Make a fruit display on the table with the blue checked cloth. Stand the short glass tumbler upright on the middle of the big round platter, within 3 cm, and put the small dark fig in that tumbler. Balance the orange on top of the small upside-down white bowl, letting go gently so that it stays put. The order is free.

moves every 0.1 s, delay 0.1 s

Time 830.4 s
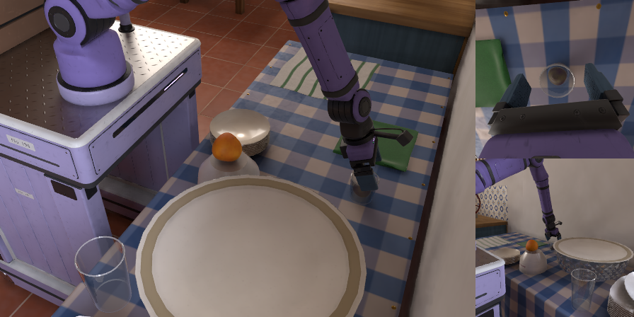C541 R582685450539591488470500405094e505552463

hold
hold
R499510500
R499521500
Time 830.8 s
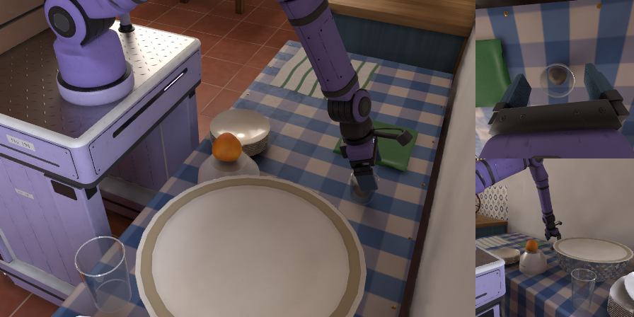C541 R582685450539591488470500405094e505552463

R500523501
R499518500
R499510500
hold
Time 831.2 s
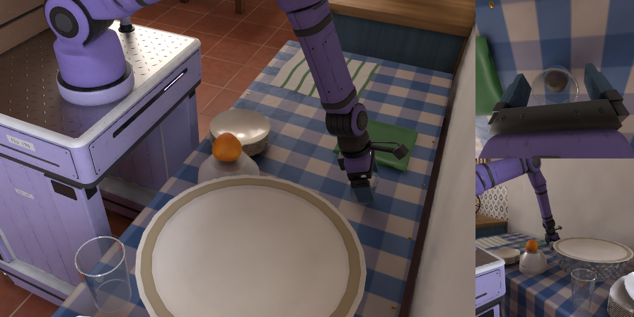C541 R582695450539591488470500405094e511558469

hold
R500498501499500500496
hold
R499499501500500500496
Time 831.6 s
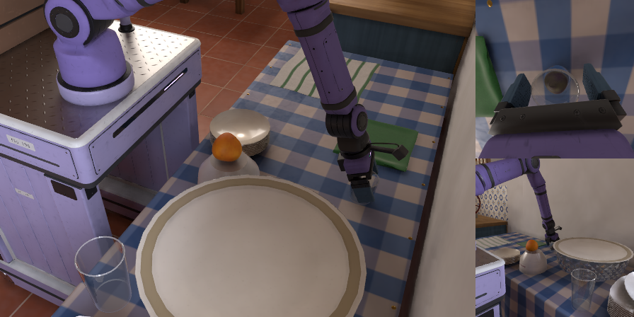C541 R582695450539591487470500405090e512559471

hold
R499499500500500500496
hold
R499499500500500500496
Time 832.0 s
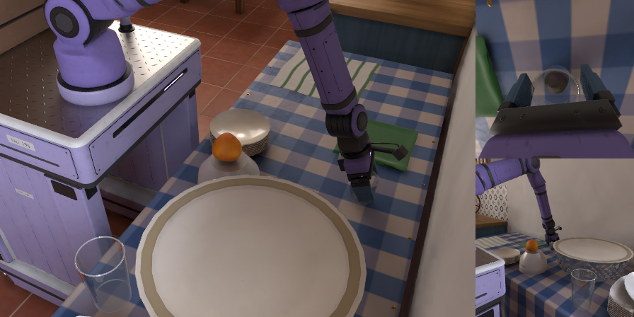C541 R582695450539591487470500405082e512559471

R499499501
R499499501500500500496
hold
R499499500500500500496
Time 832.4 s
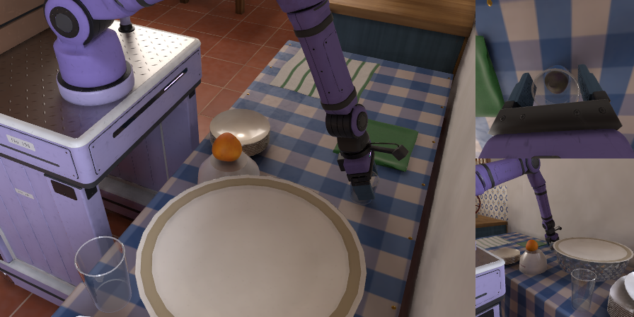C541 R582695450539591488470500405074e511559470

hold
R500498500500500500496
hold
R499498500500500499496
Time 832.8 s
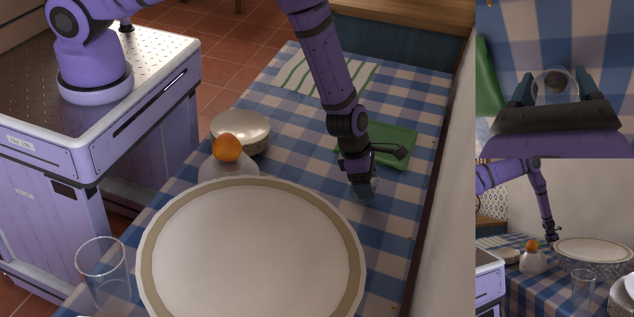C541 R582695450539591488470500405067e511559469

hold
R499497501
R498486499
R496473498
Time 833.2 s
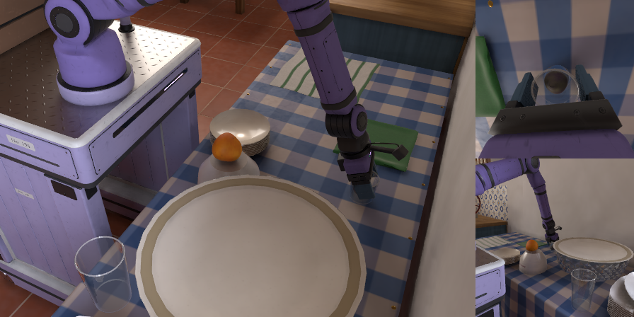C541 R582694450539591488470500405067e512559471

R492461496500501500500
R487453491500503500500
R481450487500505500500
R475453483500507500500
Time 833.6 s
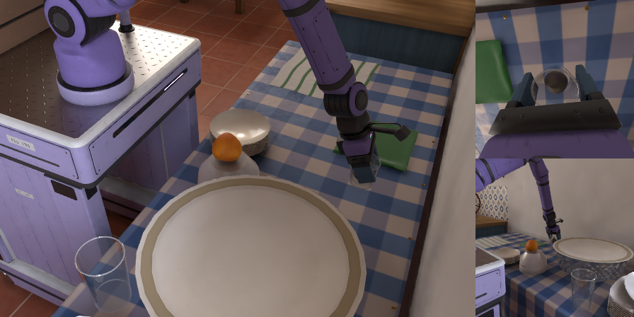C541 R578677446539591486467500406067e502547462

R469457480500508500500
R465461478500509501500
R461466475500509501500
R459470474500509500500
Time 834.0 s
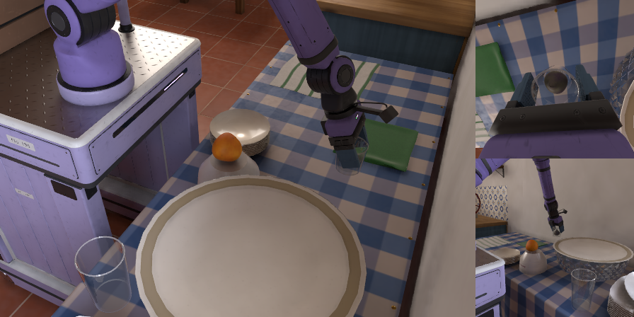C541 R564659437537591481455500411067e486531457

R458474473500509500500
R457477472500509500500
R456480469500508500500
R456483469500508500500
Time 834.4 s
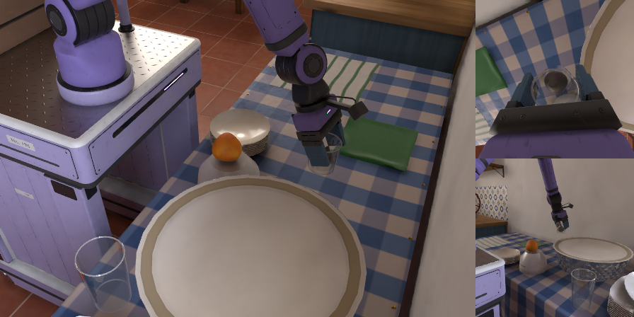C541 R546648425534591477444500417067e471520456

R456486467500509500500
R457488466500509500500
R457491463500509501500
R459494462500508501500
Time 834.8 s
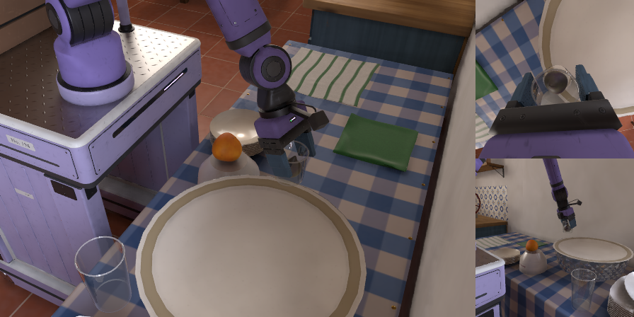C541 R527643410531591473434500425067e458513452

R462498459500508500500
R466502458500509500500
R472508456500508500500
R480514457499507500500
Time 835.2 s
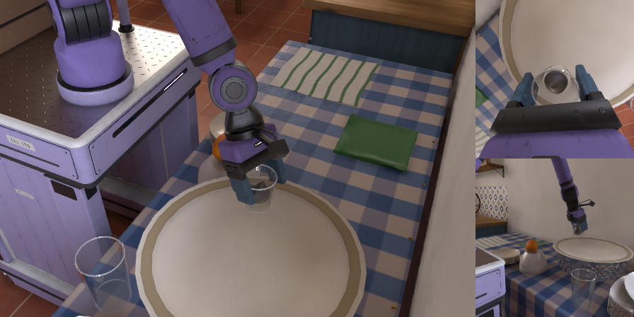C541 R512644391527591469425500434067e447514443

R490521464499505500500
R499524474e517521482
R502522485500501500500
R502517495
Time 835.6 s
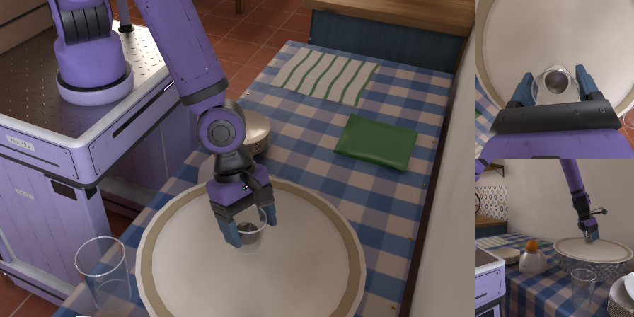C541 R508654377525591468421500439067e449522433

R500509500
hold
hold
hold
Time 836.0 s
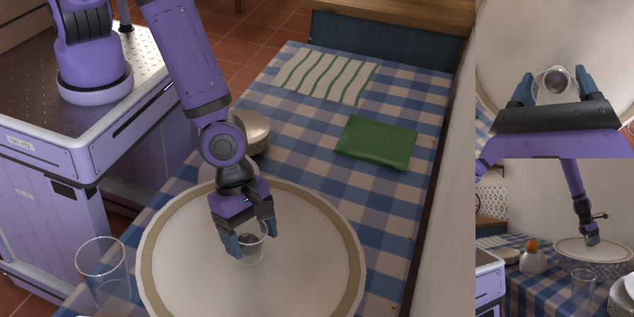C541 R509658376525591467421500439067e453525432

hold
hold
R501498502
hold
hold
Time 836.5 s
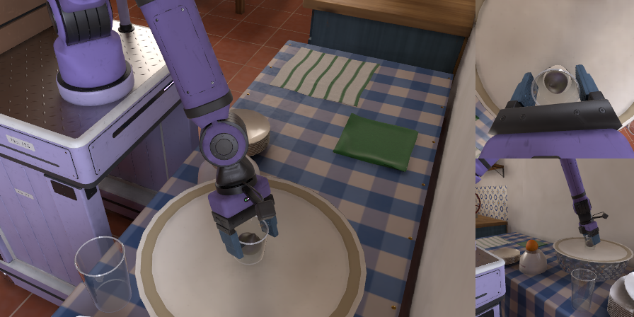C541 R509657376525591467421500439067e453525432

hold
R499499502
R499501502
R500502501
R500502501
R499502501
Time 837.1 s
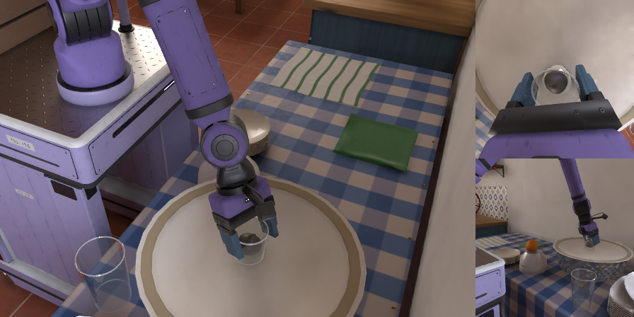C541 R509658376525591468421500439067e455526432

R499502501
R499502501
R499501501
R499501501
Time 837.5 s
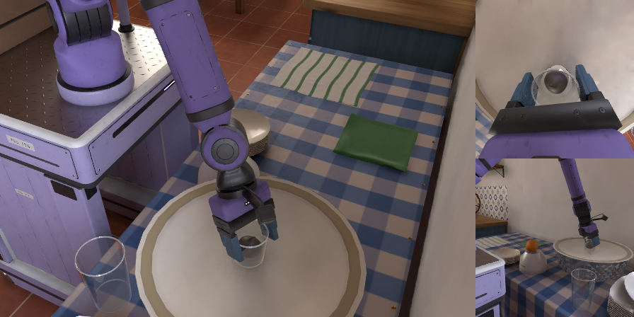C541 R509660376525591467421500439067e456526432

R499498501
hold
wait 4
R500499501500500500527
hold
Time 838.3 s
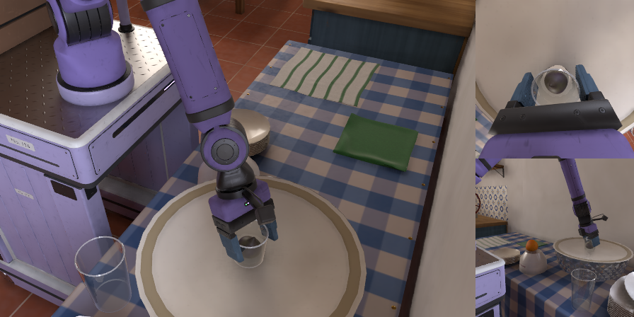C541 R509660376525591467421500439067e456527432

hold
R499498502
R498494503
R497485505
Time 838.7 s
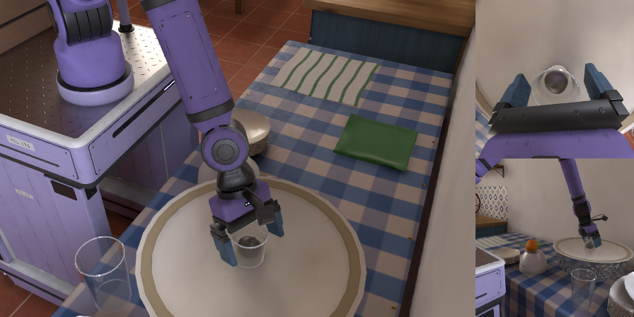C541 R509660376525591468421500439094e456527432

R494474508
R491464511
R490457514
R488456516
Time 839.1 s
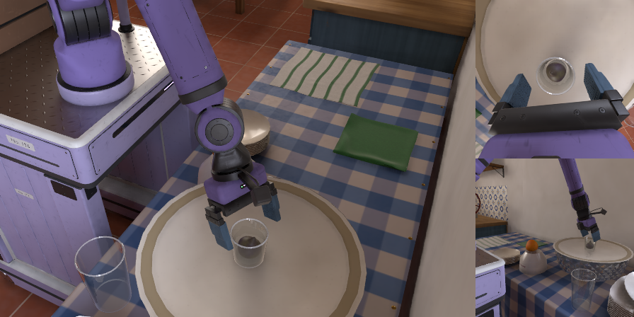C541 R507650379525591467421500439094e447520435

R488459517
R488463517
R489469516500500500500
R490476513
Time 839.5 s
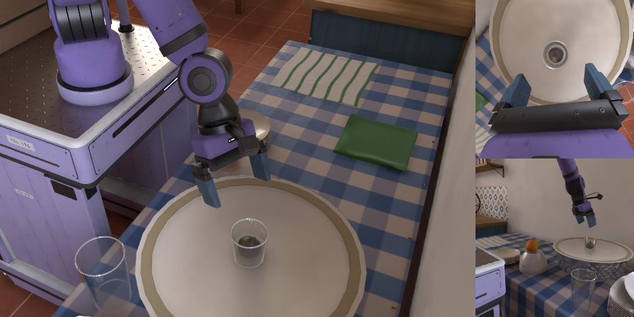C541 R502632386525591467421500439094e432509443

R493485509
R496492505
hold
hold
